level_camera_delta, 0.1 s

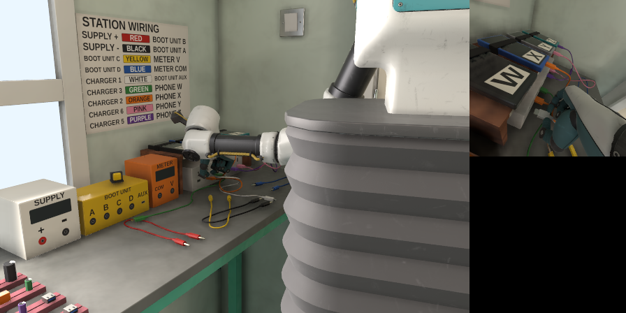R -73 316 1086, -22 95 21, 57 -5 82, 4, tips 18 33 106, 18 60 109, 7 45 63, -10 42 56, -22 42 51. Base. Camera 361, 0 23 97, 100 0 0

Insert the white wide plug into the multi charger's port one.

R496518503499502500496t500502498i501494497m500500500r500500500l500500501 B500500500
